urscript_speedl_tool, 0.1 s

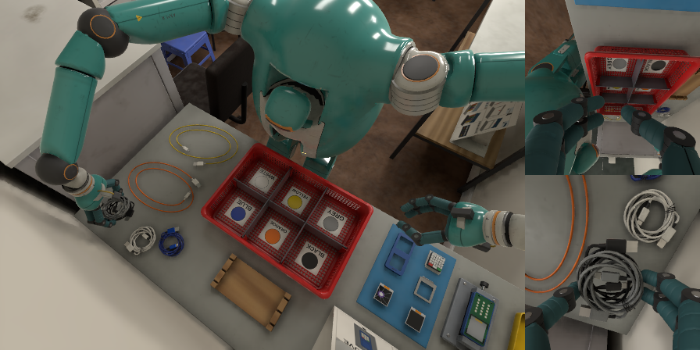R -435 724 261, 0 100 -1, -15 -1 -99, 65, tips 0 -43 145, 12 40 147, -12 38 147. L 315 580 182, -54 77 35, -56 -1 -83, 19, tips 0 19 145, 12 -18 146, -12 -18 146. Base. Camera 1620, -1 89 45, 100 1 0

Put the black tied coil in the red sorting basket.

speedl(in_tool([0.124, 0.010, -0.152, -0.03, -0.01, -0.09]), a=5) # right
rq_move(154) # right
set_thumb([0.000, 0.000, 0.000]) # right
set_index([0.000, 0.000, 0.000]) # right
set_middle([0.000, 0.000, 0.000]) # right
speedl(in_tool([0.000, 0.000, 0.000, 0.00, 0.00, 0.00]), a=5) # left
rq_move(216) # left
set_thumb([0.000, 0.000, 0.000]) # left
set_index([0.000, 0.000, 0.000]) # left
set_middle([0.000, 0.000, 0.000]) # left
set_base([0.000, 0.000, 0.00])
